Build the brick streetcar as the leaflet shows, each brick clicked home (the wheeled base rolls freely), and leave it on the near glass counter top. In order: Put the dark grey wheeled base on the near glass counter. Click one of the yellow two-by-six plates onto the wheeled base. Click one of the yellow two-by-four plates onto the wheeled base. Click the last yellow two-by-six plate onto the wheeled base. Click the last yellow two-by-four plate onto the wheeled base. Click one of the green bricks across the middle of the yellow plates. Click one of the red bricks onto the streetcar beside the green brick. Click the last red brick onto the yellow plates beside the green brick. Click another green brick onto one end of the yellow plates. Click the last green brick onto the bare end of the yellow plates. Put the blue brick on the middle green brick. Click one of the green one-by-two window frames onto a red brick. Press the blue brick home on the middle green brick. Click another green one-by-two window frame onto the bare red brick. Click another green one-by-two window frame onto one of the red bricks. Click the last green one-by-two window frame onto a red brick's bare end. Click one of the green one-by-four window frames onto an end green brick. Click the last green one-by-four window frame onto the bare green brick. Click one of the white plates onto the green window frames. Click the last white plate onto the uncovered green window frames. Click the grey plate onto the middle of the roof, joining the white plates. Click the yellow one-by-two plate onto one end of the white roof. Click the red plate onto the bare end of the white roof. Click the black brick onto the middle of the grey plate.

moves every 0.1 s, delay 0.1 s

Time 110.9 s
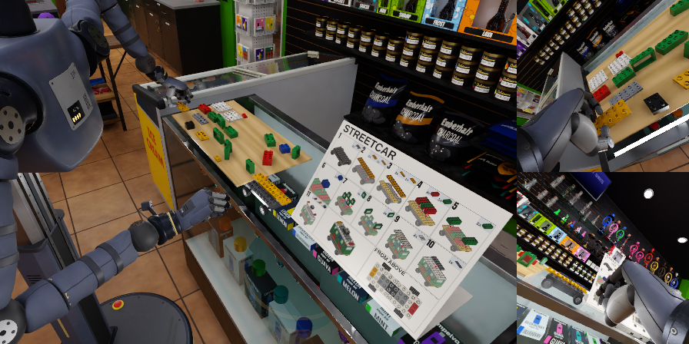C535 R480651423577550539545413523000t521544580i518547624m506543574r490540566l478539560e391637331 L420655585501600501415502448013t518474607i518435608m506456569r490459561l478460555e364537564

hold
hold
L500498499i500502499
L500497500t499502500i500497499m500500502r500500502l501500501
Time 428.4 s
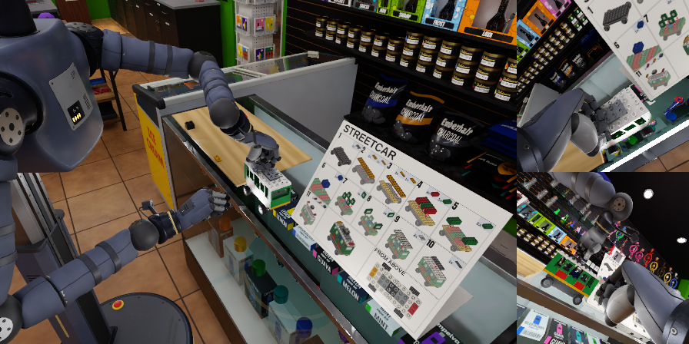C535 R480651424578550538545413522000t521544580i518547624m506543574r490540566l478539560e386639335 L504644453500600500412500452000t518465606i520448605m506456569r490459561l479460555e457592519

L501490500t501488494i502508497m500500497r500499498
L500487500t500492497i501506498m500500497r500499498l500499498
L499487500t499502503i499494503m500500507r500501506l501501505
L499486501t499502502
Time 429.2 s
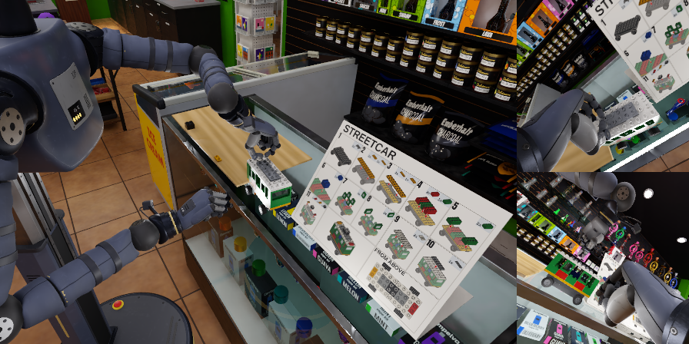C535 R481652424578550538545413522000t521544580i518547624m506543574r490540566l478539560e386639335 L503635457500600500412500452000t518463606i519444608m506456573r490460565l479461559e457588521

L493498512
hold
hold
hold
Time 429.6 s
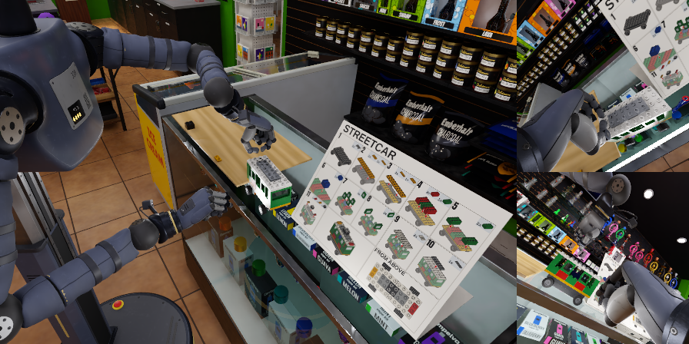C535 R480651424578550538545413523000t521544580i518547624m506543574r490540566l478539560e386639335 L500634461500600500412500452000t518463606i519444608m506456574r490460566l479461560e454588526

hold
hold
Lt500503505i499495507
Lt500516515i497480516
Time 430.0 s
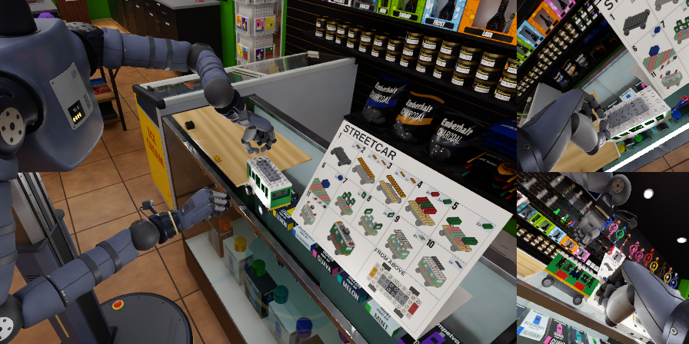C535 R480651424578550538545413523000t521544580i518547624m506543574r490540566l478539560e386639335 L500634461500600500412500452000t518463606i519443608m506456574r490460566l479461560e455588526

L500500500t499534518i496462516
Lt499540511i498462508
Lt499531502i500473499
Lt498517498
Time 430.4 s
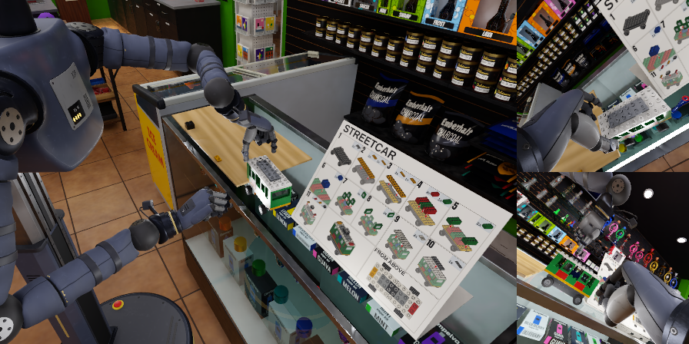C535 R480652424578550538545413522000t521544580i518547624m506543574r490540566l478539560e386639335 L501634461500600500412500452058t517501625i515401626m506456574r490460566l479461560e455588526

hold
hold
hold
L492498509t500492502i500503501
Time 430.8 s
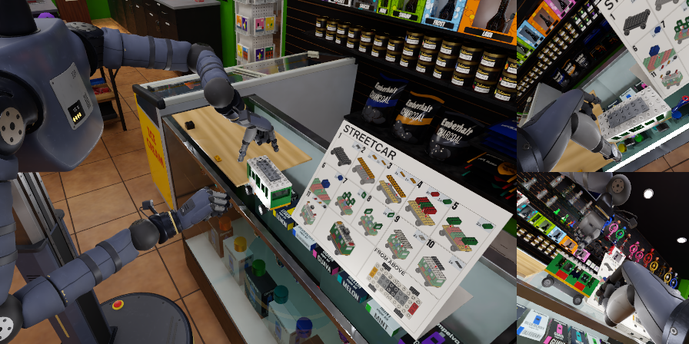C535 R480651424578550538545413522000t521544580i518547624m506543574r490540566l478539560e386639335 L500634461500600500412500452070t515512623i515397625m506456574r490460566l479461560e455588526

L484496519t500484502i500512501e490495521
L476497529t500485501e483495530
L471498535t500490499i500509499e477497534
L468501539t500492499i500509499e470498539
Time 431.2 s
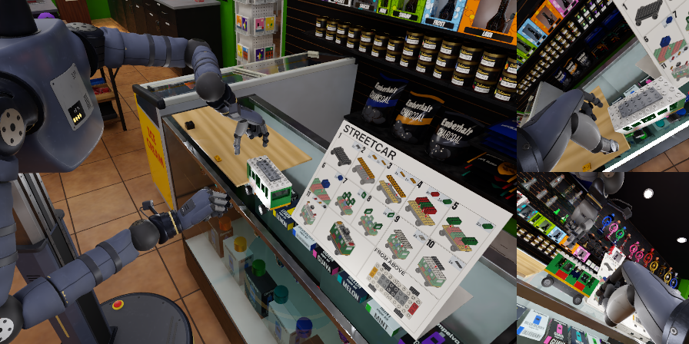C535 R481651424578550538545413522000t521544580i518547624m506543574r490540566l478539560e386639335 L493633470500600500412500452049t515496625i515409626m506456574r490460566l479461560e450587534

L466505541t500488500i500511500e465496540
L466510541t500487500i500512500
L466515540t500489500i500511500
L469520536t500492499i500510499m500500499r500500499l500500499
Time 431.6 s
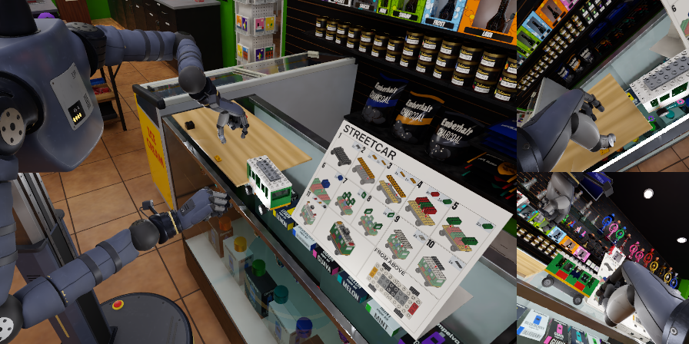C535 R480652424578550538545413522000t521544580i518547624m506543574r490540566l478539560e386639335 L479636487500600500412500452029t515483624i515423625m506456574r490460566l479461560e436585551

L473524532t500501500i500502500m500500501r499500500l500501500
L478524526t500499500i500504500m500500501r499500500
L483521521t501484497i502518496m500500498r500500498l500500499
L488518515t500498500i500499500m499500500r501500500l501500500
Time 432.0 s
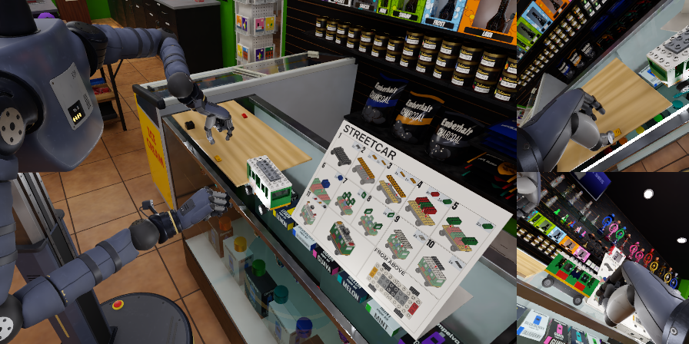C535 R480651424578550538545413523000t521544580i518547624m506543574r490540566l478539560e386639335 L468645500500600500412500452021t515479624i516430625m506456574r489460566l478461560e418585562

L492514510m500500501
L496508505
hold
hold
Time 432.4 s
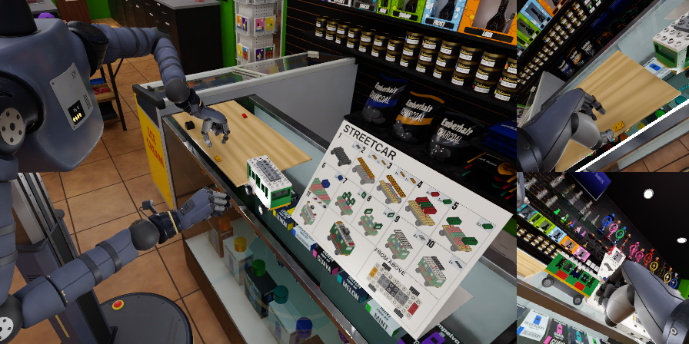C535 R480651424578550538545413523000t521544580i518547624m506543574r490540566l478539560e386639335 L465650504500600500412500452021t515478624i516428625m506456575r490460566l479461559e412585565

Lt500501500
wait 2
L503511501500499500500
L505521503
L505526503e504506497
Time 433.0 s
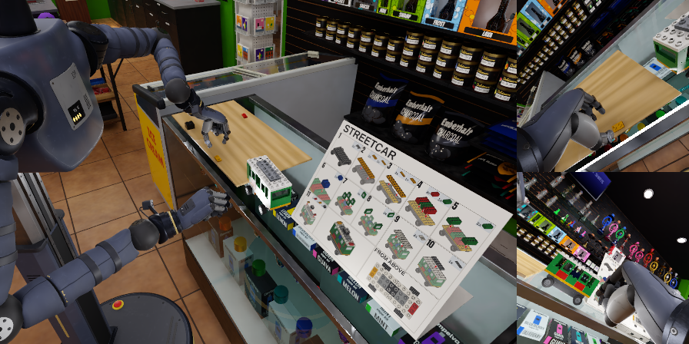C535 R480651424578550538545413522000t521544580i518547624m506543574r490540566l478539560e386639335 L466652504500600500412500452022t515479624i516427625m506456575r490460566l479461559e412586565

L503525501
L501520500
L500514500
L502507502
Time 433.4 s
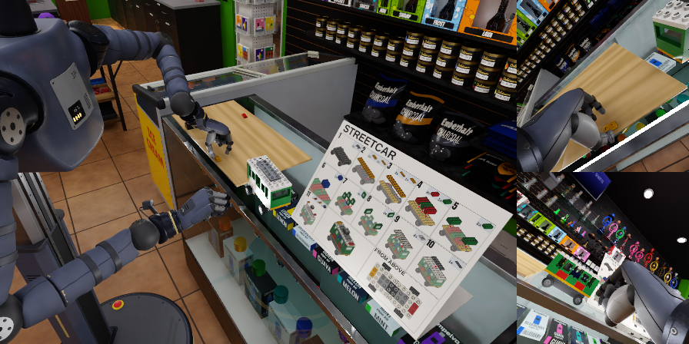C535 R481652424578550538545413522000t521544580i518547624m506543574r490540566l478539560e386639335 L467662505500600500413500451022t515479624i516427625m506456575r490460566l479461559e414589563

L506502503
L508500504
L508500504
L507500504
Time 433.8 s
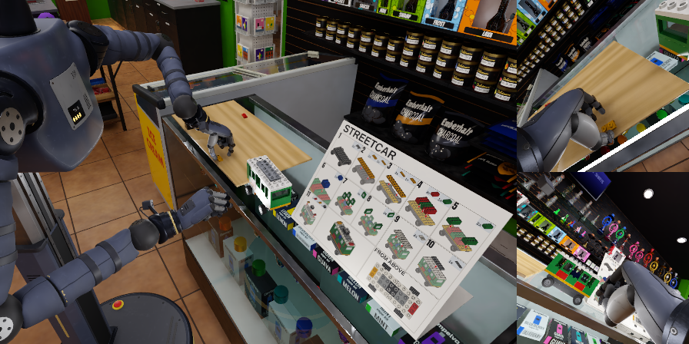C535 R480651424578550538545413522000t521544580i518547624m506543574r490540566l478539560e386639335 L469664506500600500413500451022t515479624i516427625m506456575r490460566l479461559e414590563

L506499504
L504499502
hold
L499498499
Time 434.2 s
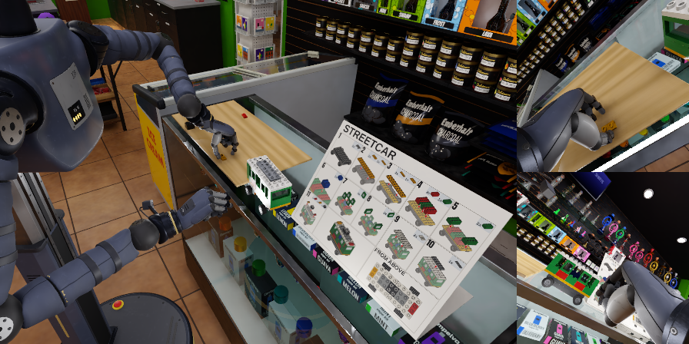C535 R480651424578550538545413522000t521544580i518547624m506543574r490540566l478539560e386639335 L472664507500600500413500451022t515479624i516427625m506456575r490460566l479461559e414589563

L497494499
L498486499
L499479499
L500473500
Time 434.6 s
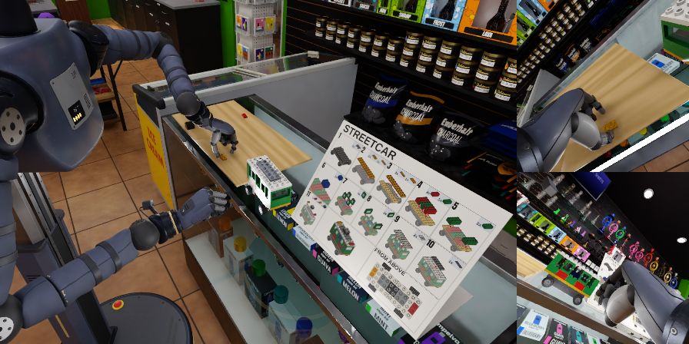C535 R480652424578550538545413522000t521544580i518547624m506543574r490540566l478539560e386639335 L471661507500600500413500451022t515479624i516427625m506456575r490460566l479461559e413588564

L500473500
L500483500
L500494500
hold
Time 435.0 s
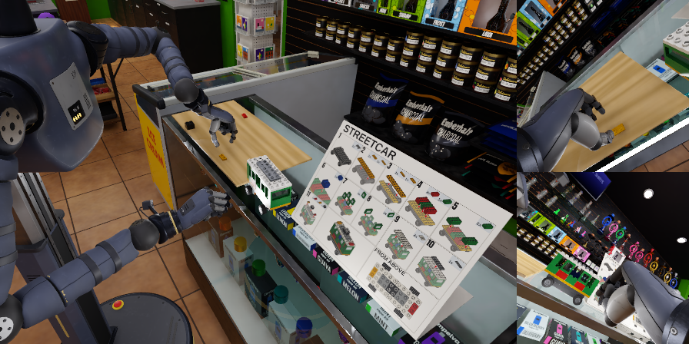C535 R480651424578550538545413522000t521544580i518547624m506543574r490540566l478539560e386639335 L471651507500600500413500451022t515479624i516427625m506456575r490460566l479461559e412585565

hold
Lt500501500i499499500
Lt500508502i499490502
Lt500520502i499479502
Lt500527499i500476499
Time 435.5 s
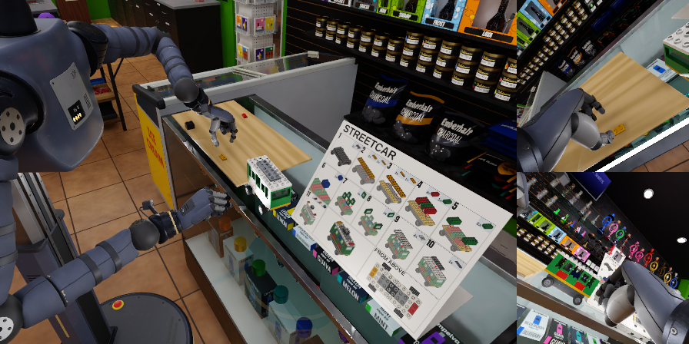C535 R480651424578550538545413522000t521544580i518547624m506543574r490540566l478539560e386639335 L471651507500600500413500451026t515481625i515424626m506456575r490460566l479461559e412585565

Lt500524497i501479496
hold
hold
hold
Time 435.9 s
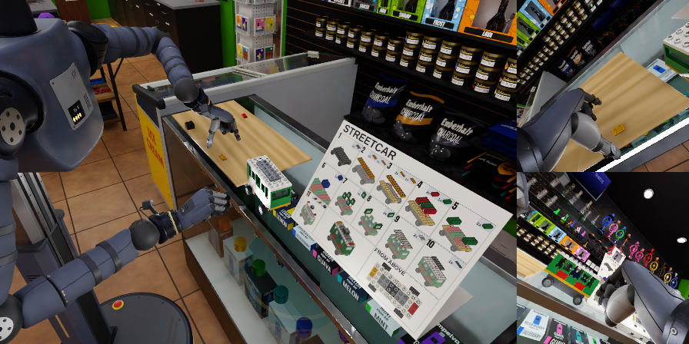C535 R480652424578550538545413522000t521544580i518547624m506543574r490540566l478539560e386639335 L471651507500600500413500451068t515511624i515398625m506456575r490460566l479461559e412585565

hold
Lt500492501i500509501
Lt500489501i500512501
Lt500487500i500511500
Lt500489496i500505498
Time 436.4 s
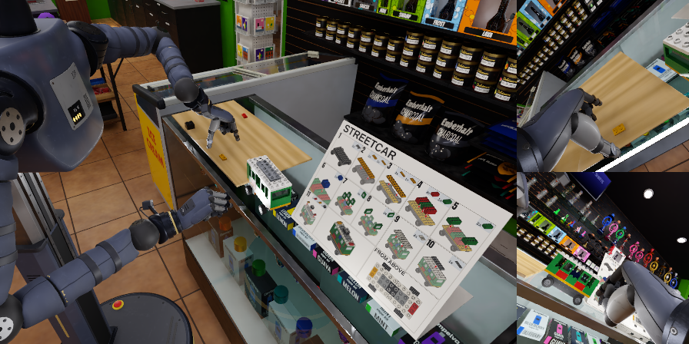C535 R480652424578550538545413522000t521544580i518547624m506543574r490540566l478539560e386639335 L471651507500600500413500451059t515505624i515405627m506456575r490460566l479461559e412585565

Lt500488490i500508488
Lt501488484i501512482
Lt501490487i501510485
Lt501489492i501509493
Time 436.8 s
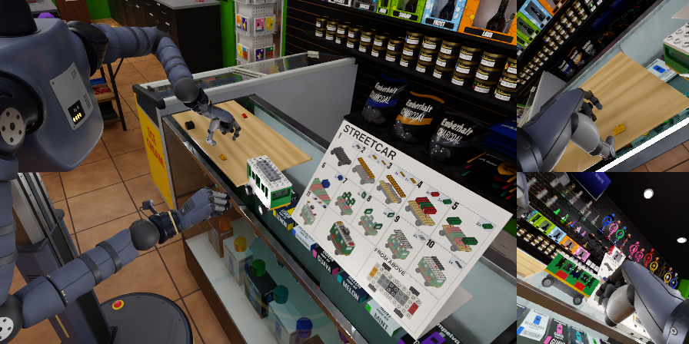C535 R480652424578550538545413522000t521544580i518547624m506543574r490540566l478539560e386639335 L471651507500600500413500451035t516488614i516419615m506456575r490460566l479461559e412585565

Lt501490497i501510499
Lt501494499i501505500
Lt500499500i501505500
hold
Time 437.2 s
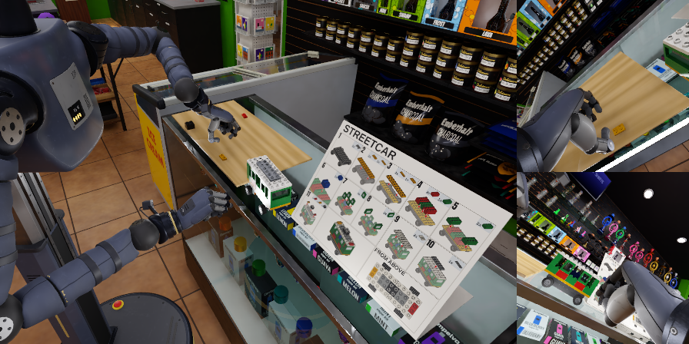C535 R480652424578550538545413522000t521544580i518547624m506543574r490540566l478539560e386639335 L471651507500600500413500451018t517476607i517430608m506456575r490460566l479461559e412585565

Lt500501500
Lt501497500
Lt501496500
Lt500497499i500504499m500500499
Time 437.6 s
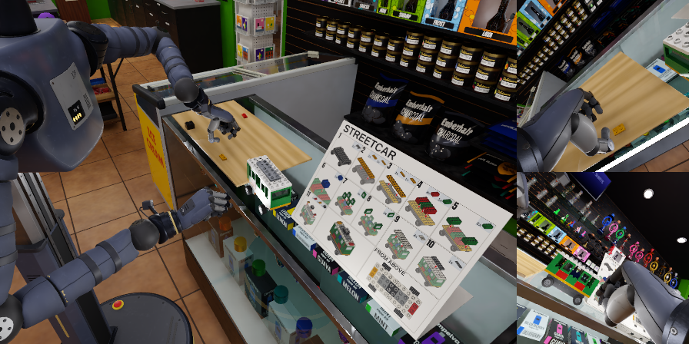C535 R480652424578550538545413522000t521544580i518547624m506543574r490540566l478539560e386639335 L471651507500600500413500451016t517476607i518433608m506456575r490460566l479461559e412585565

Li499500500
Lt500497499i500503499
L498504500500499499500t500499500i500498500
L496511499m500500501
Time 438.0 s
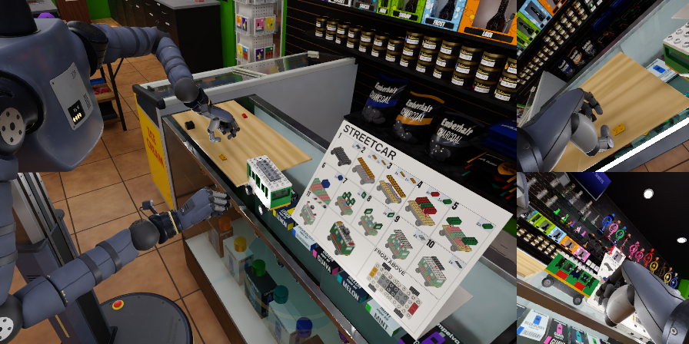C535 R480652424578550538545413522000t521544580i518547624m506543574r490540566l478539560e386639335 L471651507500600500413500451012t517473606i517435608m507456574r490460566l479461559e412585565

L495520498501499499500
L496526498e506510495
L497529499e505510495
L499527499e504510496
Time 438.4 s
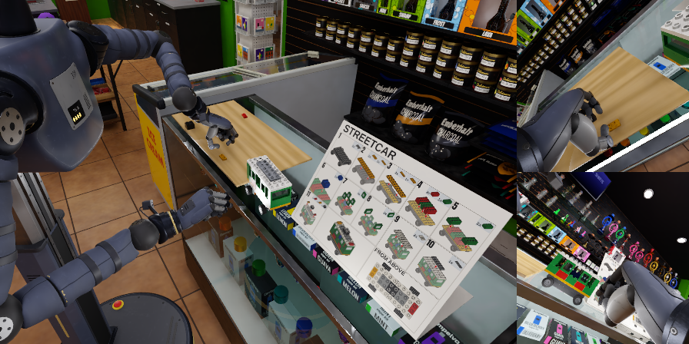C535 R480651424578550538545413523000t521544580i518547624m506543574r490540566l478539560e386639335 L469659506501600501413501450012t517472606i517433608m507456575r490460566l479461559e413588564

L499522500
L500516500
L500510500
hold
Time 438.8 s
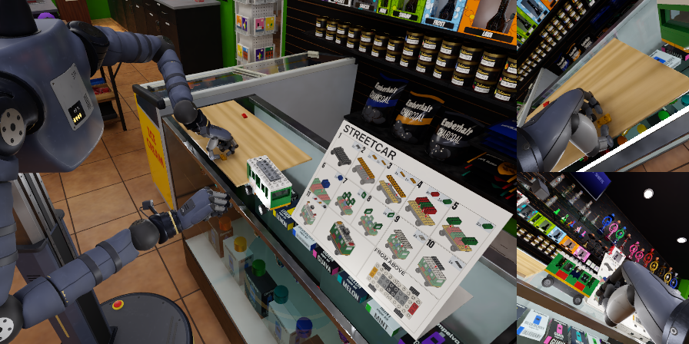C535 R480651424578550538545413522000t521544580i518547624m506543574r490540566l478539560e386639335 L469668506501600501413501450012t517472606i517433608m507456575r490460566l479461559e415592562

hold
Lt500501501
hold
Lt500496501i500508501
Li501509501
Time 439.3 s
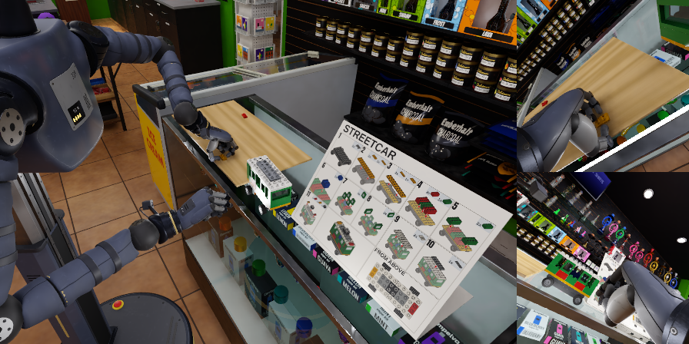C535 R480652424578550538545413522000t521544580i518547624m506543574r490540566l478539560e386639335 L469669506501600501413502450012t517472606i518433607m507456575r490460566l479461559e415592562

Li500504500
Lt500498500i500503500
Lt500502500i500501500m500500499
Lt500501499i500503499m500500497r500500498l500499498
Lr500500497l500500498
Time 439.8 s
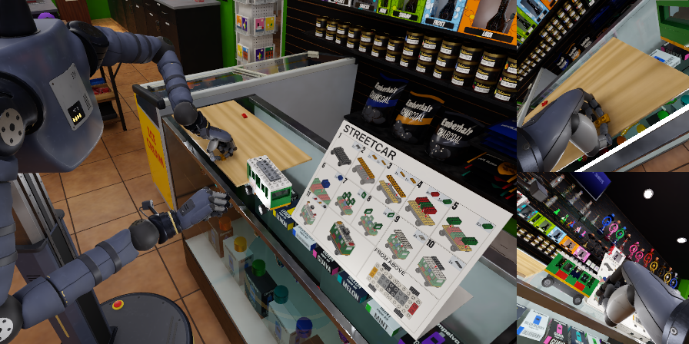C535 R480651424578550538545413522000t521544580i518547624m506543574r490540566l478539560e386639335 L469669506501600501413502450006t517469606i518441607m507456574r490460566l479461559e415592562

Lt500498500i500502500m500500497l500500498
L499500500m500500497r500499498l500500498
L499498500
L500493500
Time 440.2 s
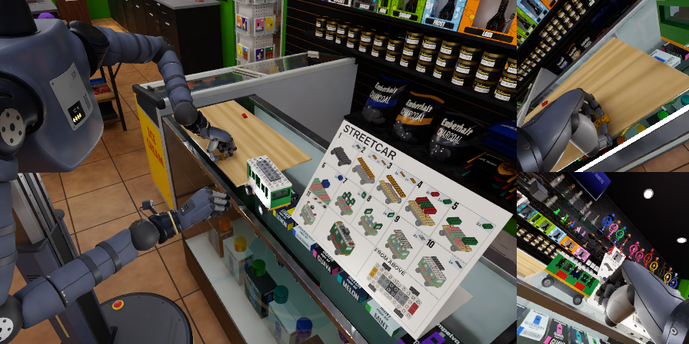C535 R480651424578550538545413522000t521544580i518547624m506543574r490540566l478539560e386639335 L469669506501600501413502450005t517469606i518441608m507456570r491459562l479461556e415592562

L500487501i501504499m500500499r499500498l500499499
L500478500
L500467500
L500470500
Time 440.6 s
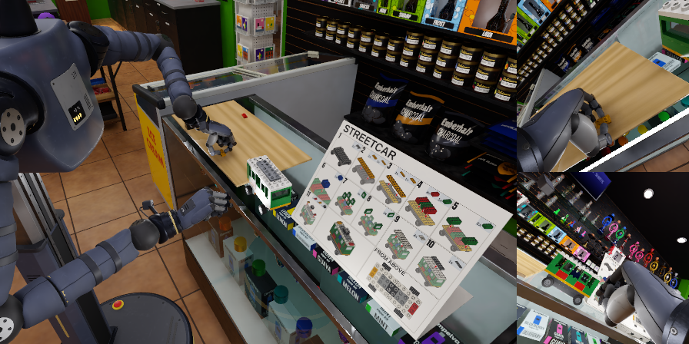C535 R480652424578550538545413522000t521544580i518547624m506543574r490540566l478539560e386639335 L469662506501600501413502450004t517469607i519442608m507456569r490459561l478460555e414590563

L500485500
hold
L500500500
hold
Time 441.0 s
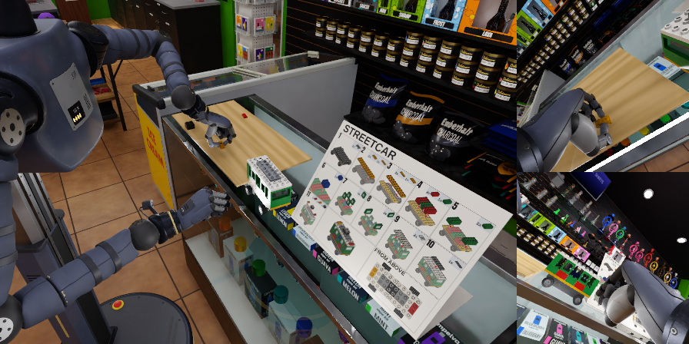C535 R480651424578550538545413522000t521544580i518547624m506543574r490540566l478539560e386639335 L469656506501600501413502450004t517469607i519442608m507456569r490459561l478460555e413587564

L501494498500501500500
L503484494499504500500
L508477488498509500500e503489501
L514476480497513501500e509490498
